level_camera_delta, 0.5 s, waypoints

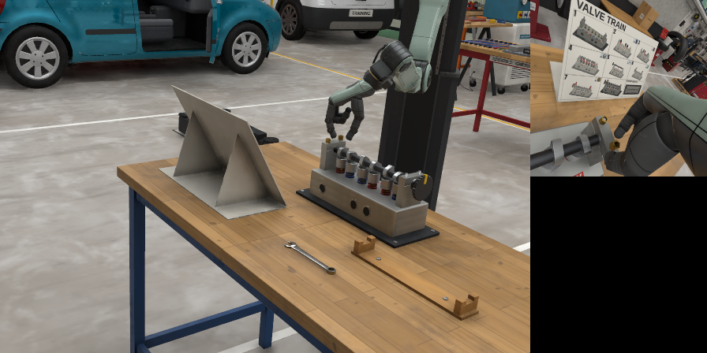R 255 502 1741, 0 100 0, -97 0 24, 12, tips 20 34 148, 20 79 150, 8 53 87, -13 49 79. Base. Camera 1549, 2 35 94, 100 -7 0

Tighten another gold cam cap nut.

R498500501500412500499t500500500i500500500m500500502r500500501 B500500500
